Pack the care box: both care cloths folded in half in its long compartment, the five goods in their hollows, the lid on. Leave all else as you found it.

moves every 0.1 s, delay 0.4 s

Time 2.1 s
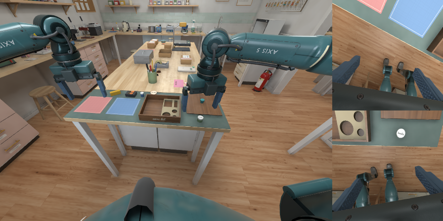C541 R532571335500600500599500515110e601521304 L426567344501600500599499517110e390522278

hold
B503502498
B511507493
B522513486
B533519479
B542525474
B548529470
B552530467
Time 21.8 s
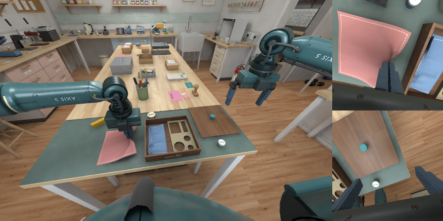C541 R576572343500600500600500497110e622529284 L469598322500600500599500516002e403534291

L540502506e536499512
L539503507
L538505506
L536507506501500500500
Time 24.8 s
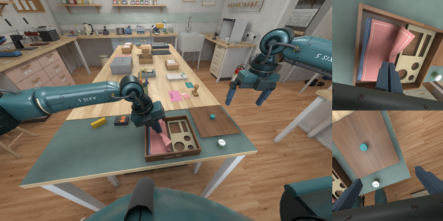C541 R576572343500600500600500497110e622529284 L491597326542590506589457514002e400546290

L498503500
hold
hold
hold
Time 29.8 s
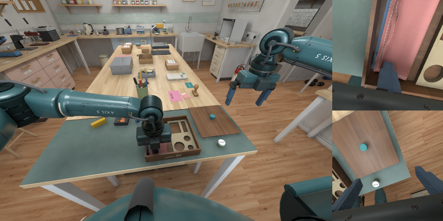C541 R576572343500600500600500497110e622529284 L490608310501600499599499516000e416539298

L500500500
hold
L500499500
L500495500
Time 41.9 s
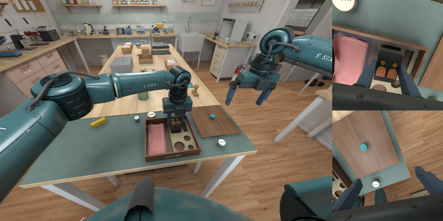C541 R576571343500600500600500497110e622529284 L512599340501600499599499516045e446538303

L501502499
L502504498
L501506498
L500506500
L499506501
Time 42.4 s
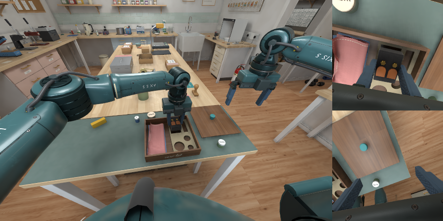C541 R576571343500600500600500497110e622529284 L511600340501600499599499516045e446538303

L500506501
L499505502
L499505502
L500504501
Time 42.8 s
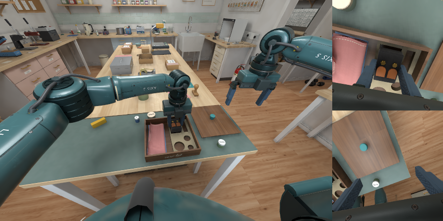C541 R576571343500600500600500497110e622529284 L512602339501600499599499516045e446539303

L500503500
L500501500
hold
hold
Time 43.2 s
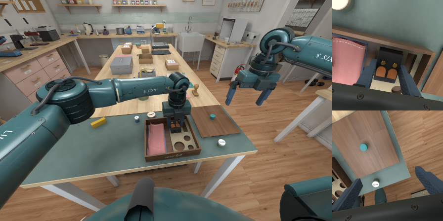C541 R576571343500600500600500497110e622529284 L511604340501600499599499516045e446540303

L500501500
L500503500
L500505500
L500504500
L500502499
L500501499500500500510
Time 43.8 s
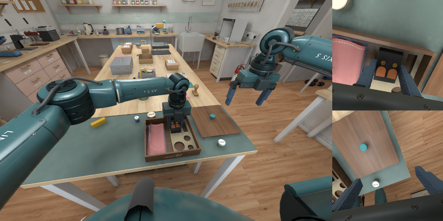C541 R576571343500600500600500497110e622529284 L511605340501600499599499516045e446541303

L500501500500500500507
hold
hold
hold
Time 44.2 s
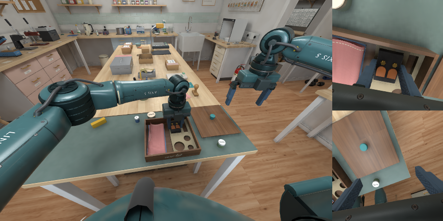C541 R576571343500600500600500497110e622529284 L511606340501600499599499516046e446541303

hold
R507500501 L500493500
R515500503 L500485500
R518500503 L498476501
R516500502 L493470502
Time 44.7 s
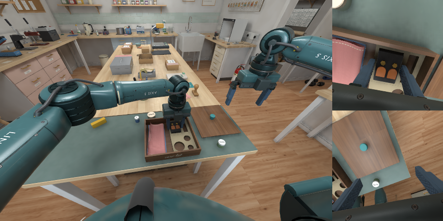C541 R576571343500600500600500497110e622529284 L511607340501600499599499516052e446542303

R509500501 L479475505
R503500501 L465483510500500500484
L452492514e465491497
L445499515
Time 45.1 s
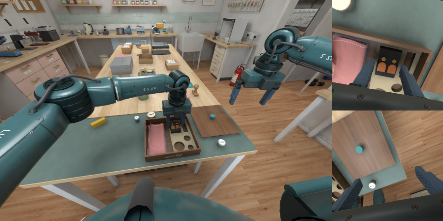C541 R582571344500600500600500497110e624530281 L511599340501600500599499516052e445536303

L443502515
L444503515
L450507514
L458511512
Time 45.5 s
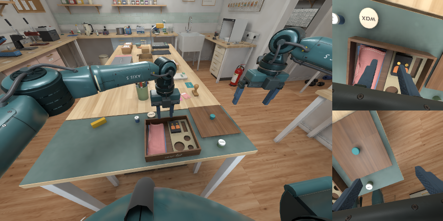C541 R584571344500600500600500497110e624531281 L494592345501600500599499516036e430533301

L471511508
L484509504
L493505502
hold
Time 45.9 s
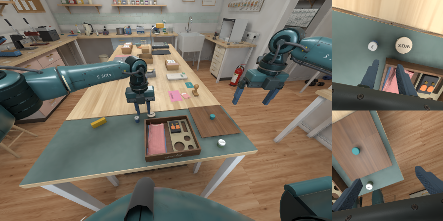C541 R584571344500600500600500497110e624531281 L470595351501600500599499516036e416535298

hold
hold
L501505501499500500500
L501512502
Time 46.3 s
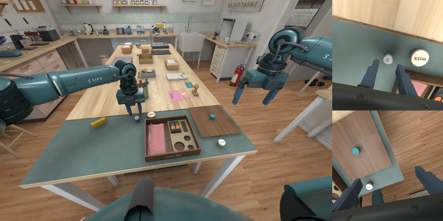C541 R584571344500600500600500497110e624531281 L464598353501600500599499516036e414536297

L501518502
L501519501
L500515501
L500510500
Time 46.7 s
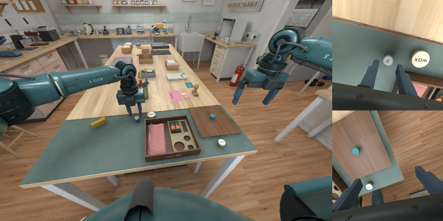C541 R584571344500600500600500497110e624531281 L464601354501600499599499516036e415538297

L500505500
hold
hold
L500500500500500500464
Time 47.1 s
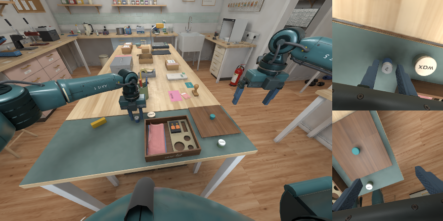C541 R584571344500600500600500497110e624531281 L464607354501600499599499516036e416541298

hold
hold
hold
hold
hold
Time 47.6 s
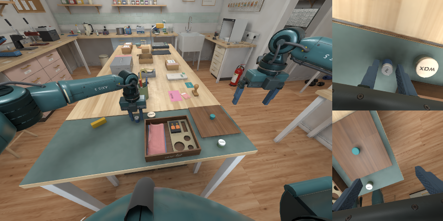C541 R584571344500600500600500497110e624531281 L464608354501600499599499516026e416541298

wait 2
L500492500
L501484499
L503474497
L508468495
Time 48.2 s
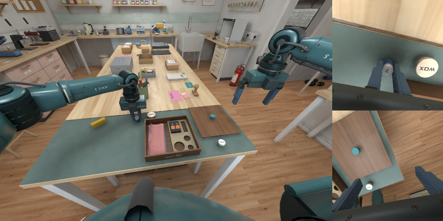C541 R584571344500600500600500497110e624531281 L464608354501600499599499516020e416541298

L521473487
L535484478
L544492471
L550497468500500500500
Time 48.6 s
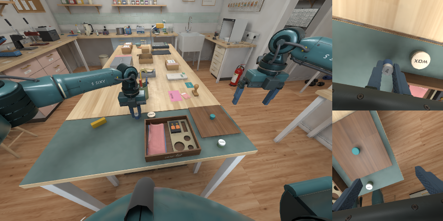C541 R584571344500600500600500497110e624531281 L466597353501600499599499516020e415536297

L552499467
L552500466e528495506
L552500466e531494505
L552499466
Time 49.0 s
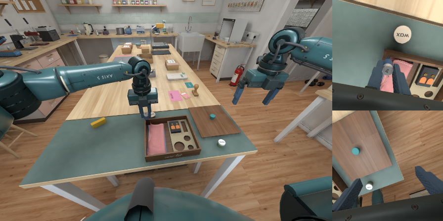C541 R584571344500600500600500497110e624531281 L484592341500600499599500516020e422533299

L551500467
L549501468
L540505474
L529511482
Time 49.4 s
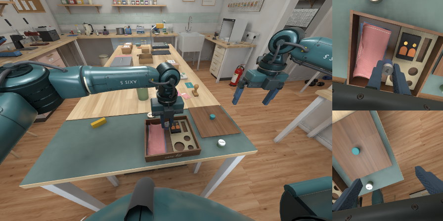C541 R584572344500600500600500497110e624531281 L508592326500600499599500516020e436531302

L516515491
L505515498
L500510501
L499505501
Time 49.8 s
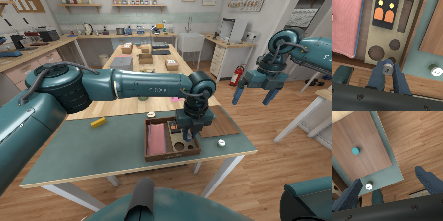C541 R584572344500600500600500497110e624531281 L525595314500600499599500516020e451533302

L499502501
hold
L500500500
hold
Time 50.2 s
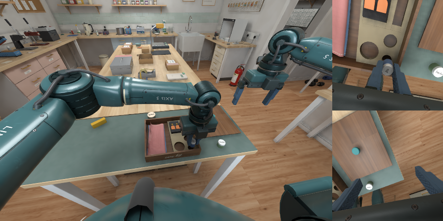C541 R584572344500600500600500497110e624531281 L527599314501600499599500516020e453535302

hold
L499501499
L498502498
L498505498
L498506499
L500506500
L501505501
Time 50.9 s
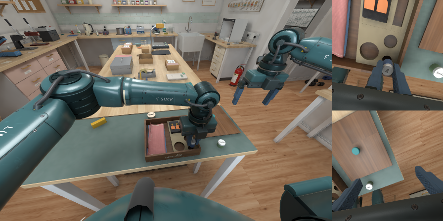C541 R584572344500600500600500497110e624531281 L526600313501600499599500516020e452535302

L501505502
L500505502
L500504501
L500503500
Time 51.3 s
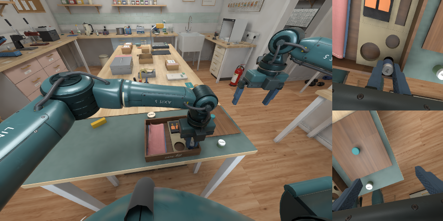C541 R584572344500600500600500497110e624531281 L526603313500600499599500516020e452537302

L500502500
hold
hold
L500502500
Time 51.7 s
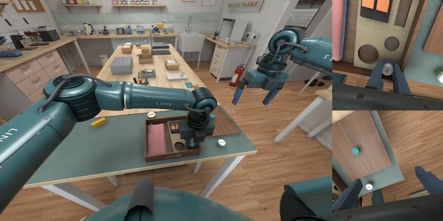C541 R584572344500600500600500497110e624531281 L526604314501600499599500516020e452538302

L500503500
L500504500
L500504500
L499502500
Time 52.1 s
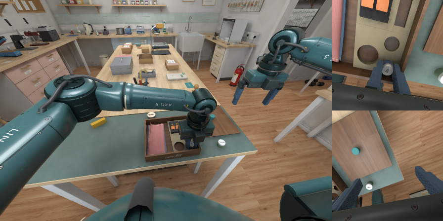C541 R584572344500600500600500497110e624531281 L526605314501600499599500516020e452538302

L499500500500500500510
L499500500500500500504
hold
hold
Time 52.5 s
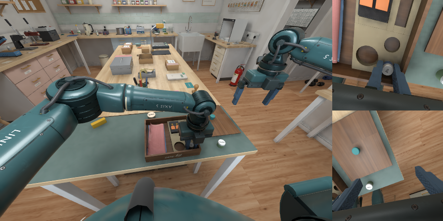C541 R584572344500600500600500497110e624531281 L526606314501600499599500516020e452539302

hold
hold
hold
L500494500
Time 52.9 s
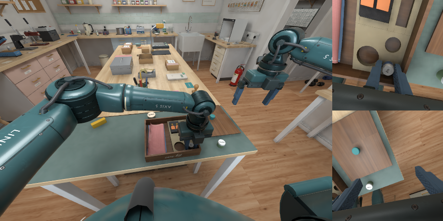C541 R584572344500600500600500497110e624531281 L526606314501600499599500516024e452539302

L500486500
L498476502
L494470506
L484475516
L474484527500500500532
L465493537
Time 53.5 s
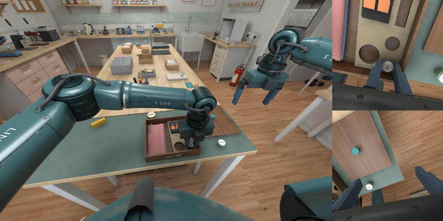C541 R584572344500600500600500497110e624531281 L525600314501600499599500516024e451535302

L460498542
L457501544
L457501544
L458502544
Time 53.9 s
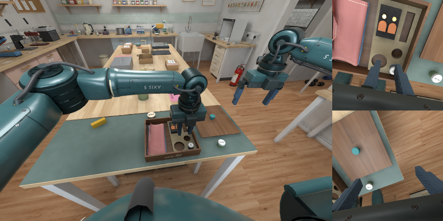C541 R584572344500600500600500497110e624531281 L515592325501600499599499516038e443532302

L459503542
L463507538
L470510532
L480511522
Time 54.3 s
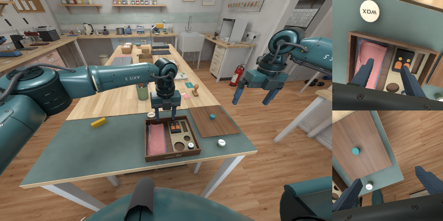C541 R584572344500600500600500497110e624531281 L496593345501600499599499516056e434534302

L489509512
L496504505
L499501502
L500500500
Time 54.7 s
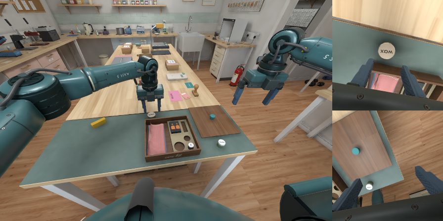C541 R584572344500600500600500497110e624531281 L482597359501600499599499516056e433537302

hold
L500501500
L501506501
L502512501
L502517501
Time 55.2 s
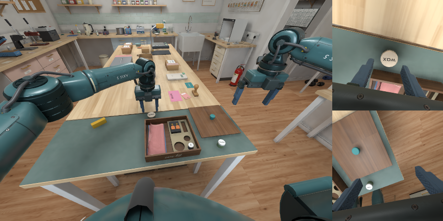C541 R584572344500600500600500497110e624531281 L481598360501600499599500516056e433538302

L502520501
L501516501
L500510501
hold
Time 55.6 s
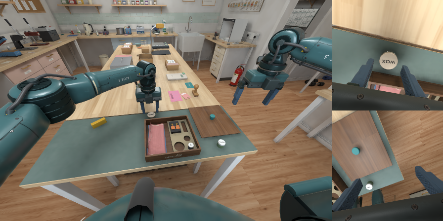C541 R584572344500600500600500497110e624531281 L481603361500600499599500516056e434541302

hold
L501500500500500500460
L500500500500500500460
L500500500500500500460
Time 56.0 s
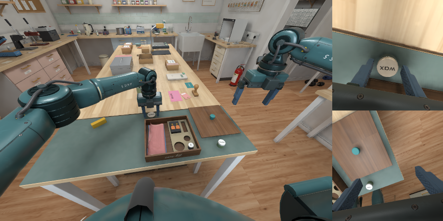C541 R584572344500600500600500497110e624531281 L482608361500600499599500516056e435543302

L500500500500500500460
L500500500500500500490
L500500500500500500490
L500500500500500500490
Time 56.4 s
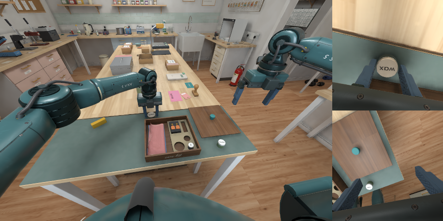C541 R584572344500600500600500497110e624531281 L482608361500600499599500516041e435543302

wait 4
L500493500
L501484499
L502474497500499500500
L505468492500498500500
L513473482500495500500
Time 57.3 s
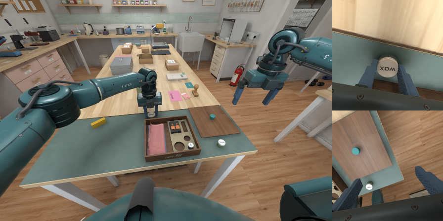C541 R584572344500600500600500497110e624531281 L482607361500600499599500516040e435543302

L521482470500492500500
L529491460500489500500
L533497454500487500500e500489499
L535500451499487500500
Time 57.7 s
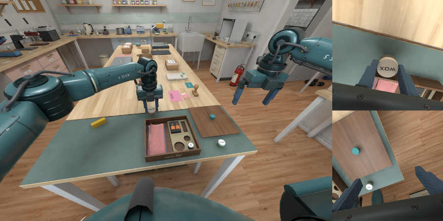C541 R584572344500600500600500497110e624531281 L485595357501600500598500520040e433536302

L536500450499487500500
L535500452500487499500
L533501454500488499500
L527506463499490500500
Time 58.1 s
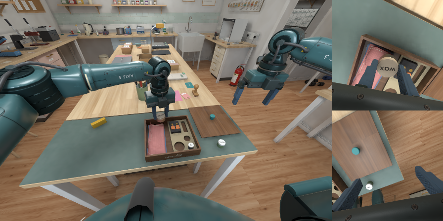C541 R584572344500600500600500497110e624531281 L499592337500600500593500537040e433531302

L519511474499493500500
L509514487500496500500
L502514497
L499511500
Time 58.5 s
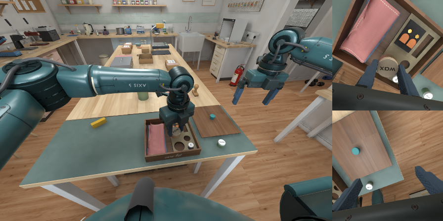C541 R584572344500600500600500497110e624531281 L514594316500600499584500554040e439530302

L499506501
hold
hold
hold
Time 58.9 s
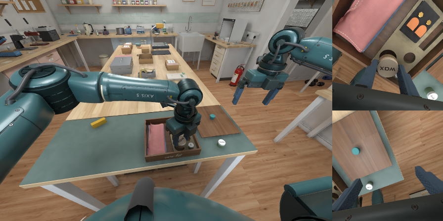C541 R584572344500600500600500497110e624531281 L515599314500600500583500556040e441533302

L501502500
L501504500
L501506500
L500506500
L499506500
